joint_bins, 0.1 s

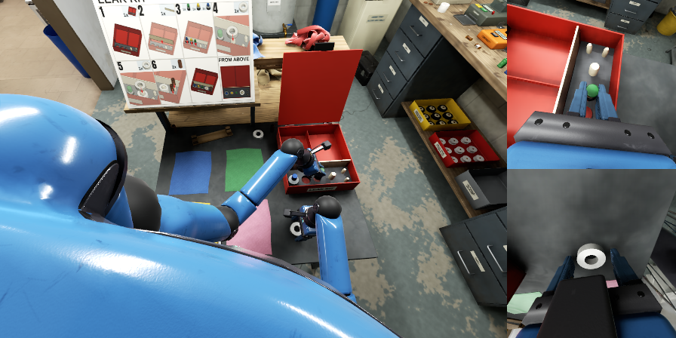R joints -26 -6 107 12 -102 89, 343 -36 21, -11 18 -98, -87 -50 0, 70. L joints -17 13 88 26 -71 138, 576 -35 94, 34 -54 -77, -84 -54 0, 20. Torso joints 716. Base. Head 26 60. Camera 90 29 825, 45 22 -87, 44 -90 0

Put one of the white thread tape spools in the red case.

128 128 127 128 129 128 216 128 128 126 128 130 127 1 128 128 128 128 128 128
